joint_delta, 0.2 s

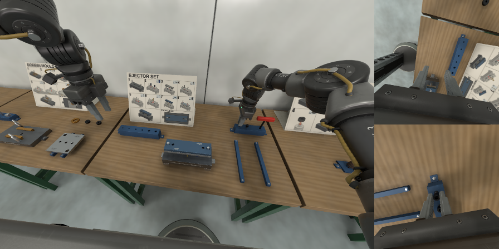R joints 101 14 -128 57 -65 28 -132, 665 -254 71, 0 0 -100, 100 -5 0, 16. L joints 142 43 -129 115 -76 33 60, 453 345 284, 0 0 -100, 100 -6 0, 40. Torso joints 734. Base. Camera 131 7 581, 69 6 -72, 9 -100 0

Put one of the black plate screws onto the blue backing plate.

R524502501508483513497497
